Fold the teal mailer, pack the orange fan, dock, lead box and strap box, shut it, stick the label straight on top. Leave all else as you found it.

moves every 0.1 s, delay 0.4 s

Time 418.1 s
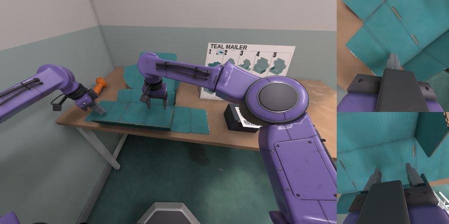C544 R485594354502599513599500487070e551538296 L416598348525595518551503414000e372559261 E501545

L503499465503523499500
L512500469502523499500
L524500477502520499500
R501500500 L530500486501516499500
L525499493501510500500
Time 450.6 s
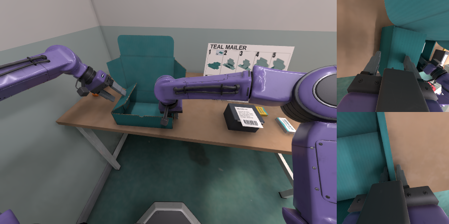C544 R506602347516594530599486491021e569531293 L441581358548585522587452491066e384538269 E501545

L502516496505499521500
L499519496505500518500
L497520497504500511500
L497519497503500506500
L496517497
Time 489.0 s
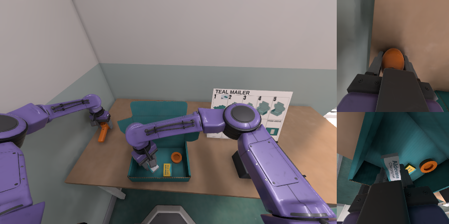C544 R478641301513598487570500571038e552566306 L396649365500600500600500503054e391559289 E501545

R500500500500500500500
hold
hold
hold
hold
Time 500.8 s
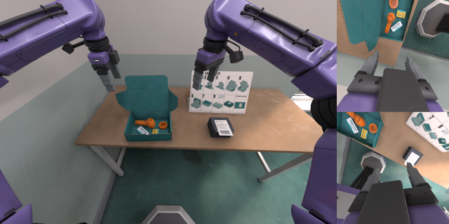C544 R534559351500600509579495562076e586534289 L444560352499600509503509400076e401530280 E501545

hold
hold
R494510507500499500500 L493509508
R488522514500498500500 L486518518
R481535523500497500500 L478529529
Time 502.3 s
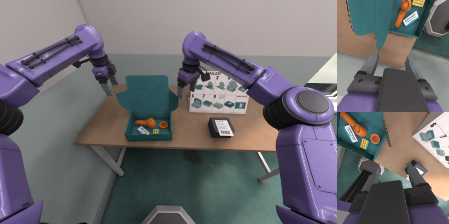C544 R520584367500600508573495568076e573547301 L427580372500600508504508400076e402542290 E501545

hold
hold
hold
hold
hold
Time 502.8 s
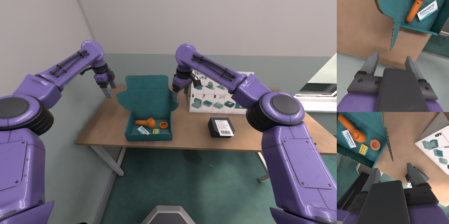C544 R516592372500600509571494570076e568552303 L417593385500600508504508400076e409551297 E501545

hold
hold
R501499500 L501499500
hold
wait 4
Le498507502
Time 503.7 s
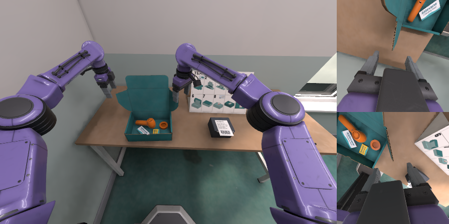C544 R516592373500600509571494570076e568552303 L417594385500600509504509400076e409551298 E501545

Le496512503
L500500500e496516504
Le497515504
Le498515504
Le499515504
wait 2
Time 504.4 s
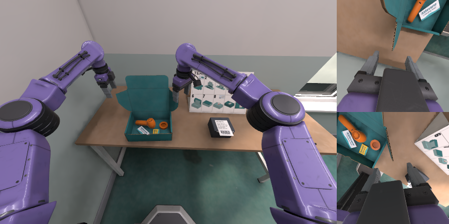C544 R516592373500600509571494570076e568552303 L417594385500600509504509400076e408554299 E501545

hold
hold
R493510507 L511510499500498500500
R486521513 L522519499500497499500e497511501
R481528517 L527526500500497499500
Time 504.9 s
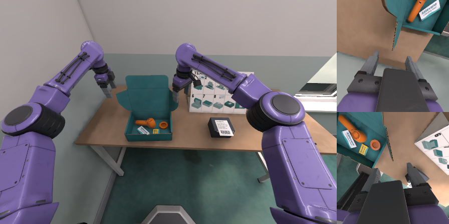C544 R516592373500600509571494570076e568552303 L417594385500600509504509400076e408559300 E501545

R482527516 L524525501
R488518511500499500500 L516516500
hold
hold
R500500499501500500460 L501500499500500500460
R500500500501500500460 L500500500500500500460
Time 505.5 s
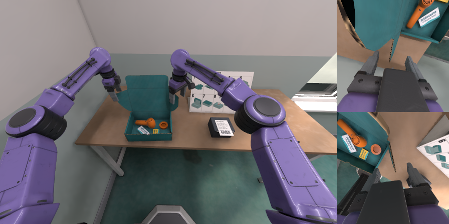C544 R511599377500600508571494570076e559556304 L425600385500600509508509401076e407563300 E501545

R500500500500500500460 L500501500500500500460
L500500500
hold
hold
R500500500500500500460
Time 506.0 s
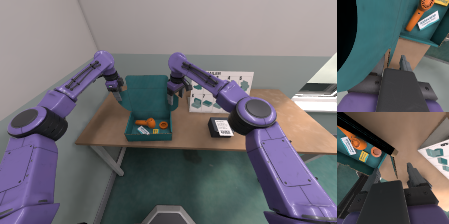C544 R509602378500600509571494570076e557558305 L427602385500600509508509401036e407563300 E501545

R500500500500500500474
hold
hold
R500500498 L500500498
R500503491 L500500491
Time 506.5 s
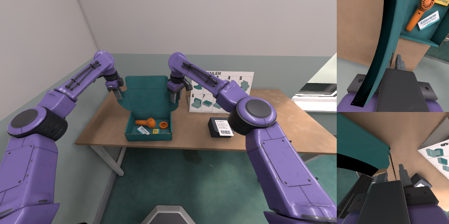C544 R509602378500600509571494570032e557558305 L427602385500600509508509401019e407563300 E501545

R500505483500501500485 L500500483500498500481
R499505483500505500500e522498499 L500500480500492499500
R498503487500508501500e514499500 L501500483500485499500
R496501492500511501500e506499500 L502500487500479498500e487499491
R496502495500513501500 L503501489500476497500e489500493
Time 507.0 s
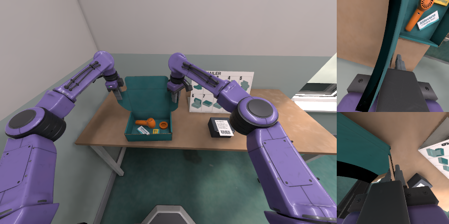C544 R509602377500600509571494570007e557557305 L427602384500600509508509401017e406563300 E501545

R496501496501513501500 L504501489501476497500
R496501496501513501500 L505501489501476497500
R496501497500513501500 L505501490501476497500
R495501497500513501500 L506501491500476497500
R495501497500513501500 L507501491500476497500
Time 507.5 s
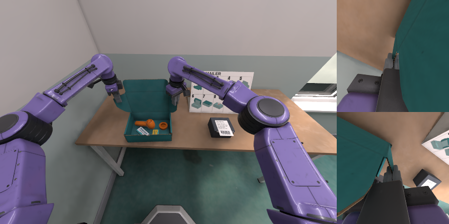C544 R508603372500600509580495560006e564557305 L427603377499600509531509405007e398563295 E501545

R495501497500513501500 L507501491501476496500
R495501497500513501500 L508501492501476497500e494499495
R495501497500513502500 L509501493501476497500
R494501497500513502500 L509501493501476497500
R494501497501513502500 L509501493501477497500
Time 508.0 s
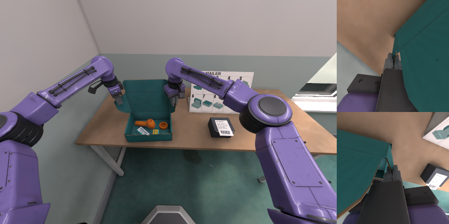C544 R506604371500599511590495544006e564555304 L429603373499600510562508422007e395561293 E501545

R494501497502513501500 L510501493502477496500
R494502497502513501500e502499498 L510502493502477496500
R495502496503512502500 L511502493503477496500
R495502496503512502500 L511502494503477497500
R495502496503512502500 L511502494503477497500e496497495
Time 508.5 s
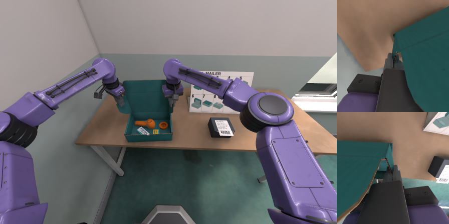C544 R504604370500599511597497526006e563553304 L433604370499599511585506448007e393559291 E501545

R494502496503513502500 L511502495503477496500e497498497
R494502496503513503500 L511503495504477496500e497499497
R494502496504513503500 L511503496504477496500
R494503496504512503500 L511503495504478495500
R495504495506511503500 L510504495506480495500
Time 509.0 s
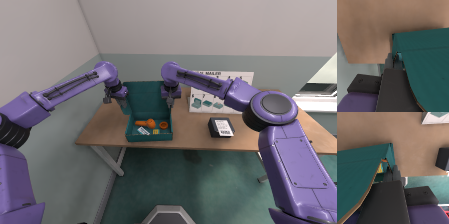C544 R501605368500599516600499508006e564552303 L437605367500599515598504480007e392557289 E501545

R495508491511510503500 L508508491511484496500
R497512487517508502500e519487493 L506513487517489497500
R498516484521506502500e521486492 L504517483521494498500
R499518482523503502500e518487492 L502520482522497499500e472518474
R499520483523501501500e513488492 L501522483522499499500e475521475
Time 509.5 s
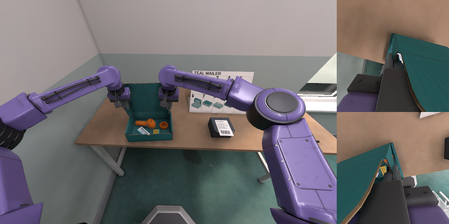C544 R499606366499597523599503489006e565549302 L441606366500597523599497513007e390556287 E501545

R499521485523500501500e506490494 L501524485522499499500
R499522486523500501500e499494497 L501525486521499499500
R499522488523501501500 L500526487521499499500
R499523489523501501500 L500527489521500499500
R499524491523501501500 L500528491522500499500
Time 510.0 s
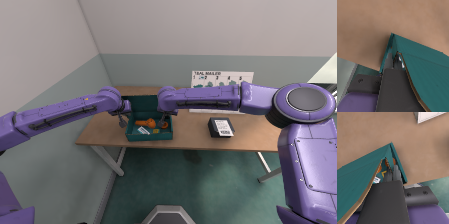C544 R498613360500585552598510484006e572544299 L442612359498585553598490519007e380561277 E501545

R499525493524500501500e478513509 L501528492521500499500
R499524495523500501500 L501528494521500499500
R498520497520500501500 L501525495517500499500
R498515498516500501500e486524510 L501520497513500499500
R498509499510500501500e494519507 L501513497
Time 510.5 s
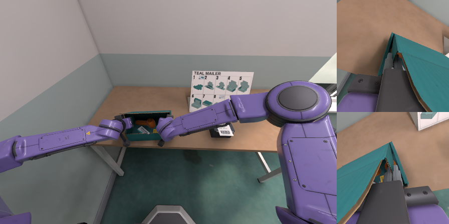C544 R498623355499563577598516488006e569542299 L442622355498561579597483515007e373570270 E501545

L501508498502500500500
hold
L500504499
hold
R500499500
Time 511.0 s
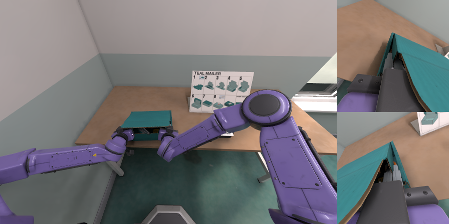C544 R498630354498543590598521492006e562550303 L443629353498541591597479511007e373577269 E501545

R499499500500500499515 L501503498497501501514
R497498498499500499510e502503501 L503502497497501501509
R498491492496499497500e512501500 L502495492494502503500
R504480483491497494500e524490495 L495484484491502506500
R509473477487495495500e534479489 L491474478487506508500
R515472477484495500500e543476484 L486473476486510508500
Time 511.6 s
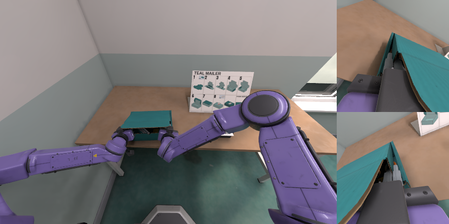C544 R498630354498542591598521493008e562551303 L443629353498541591597479511010e373577269 E501545

R519479481483496507500e551485483 L482480481486515506500
R520488489483497513500 L478490489487519504500
R521495495483498517500 L477497496488522502500
R521498498483498519500 L476500498489523502500
R520498498484499520500 L479500499490522501500
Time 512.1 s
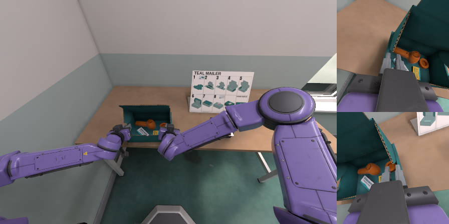C544 R500623348496553585599515495016e571547300 L441623347500552585599487507016e370574261 E501545

R518497497484499520500e547508474 L483501500491522501500
R516496498484499520500 L489503503491522501500
R513495499484498519500 L494505505490523501500
R510493501484498519500 L498506507489522501495
R507491502484499519500 L502507508489522501500
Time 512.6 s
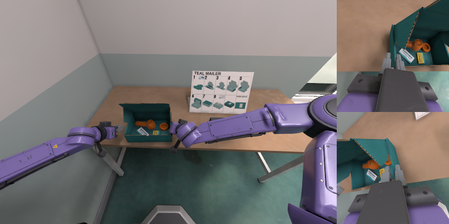C544 R508619345480569569593535492016e595548292 L432621343521567571598491480016e365576242 E501545

R504489503484499520540 L504507508489522501500
R501487504484499520540 L505507508490522501500
R498485505484498520540 L504507507490523501500
R496484506484498520514 L504507507490522501500
R495484506484498520500 L503507508489522501500
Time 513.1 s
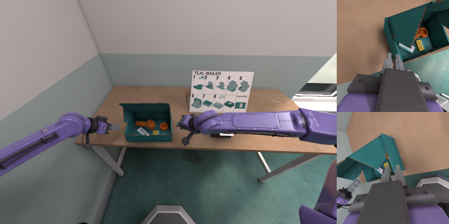C544 R514617344458575552580557483016e610551283 L429623345540576551587487452011e365575245 E501545

R495483506484499520500 L503507508489522501500
R495483505484499519500 L503506508490521501500
R495482505484498519500 L503505506492518501500e516499533
R495482505484498520500e501525505 L502503504494513500500
R495482506484498520500e500527506 L501503502
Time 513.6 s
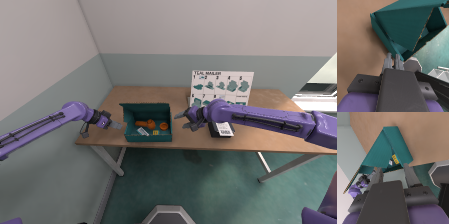C544 R513611346436570533562572469059e615557280 L431626349551583524568479429011e369570259 E501545

R495482506484499520500
R496481506484499520500
R496481506484499520500
R496481506484499520500
R496481507485498520500
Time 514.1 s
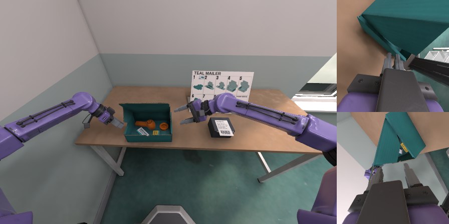C544 R511604349418555517542577452059e616566281 L432628351553585501549470418011e375569272 E501545

R496481507485498520500
R497481508484498520500
R497481507484499519500
R498481507485499518500
R498483507487499516500
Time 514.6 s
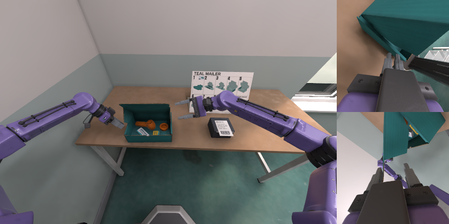C544 R509596351406532505521573435059e614575284 L432629351553584501549470418011e375570272 E501545

R499488505490499513500
R499493503
hold
hold
hold
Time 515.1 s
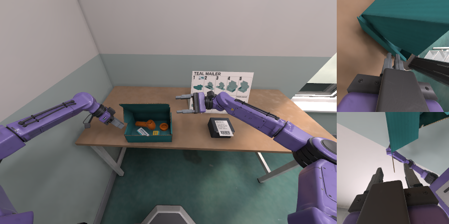C544 R508588354400507499505560420059e611581286 L432629351553584501549470418011e375570272 E501545

hold
hold
R488502493 L505506495
R476503488499500500500 L509512492
R466502487e492504507 L509515491
R467501492e489505509 L505513495
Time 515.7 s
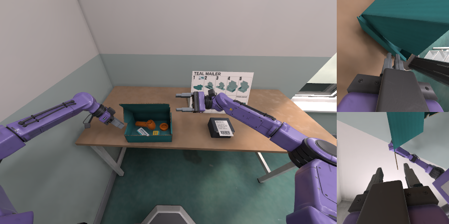C544 R508587355400500498502556417059e610583287 L432629351553584501549470418011e375570272 E501545

R477500497 L502511498
L501510500
L501510500
L501510500499501501500
R500501502500500500460
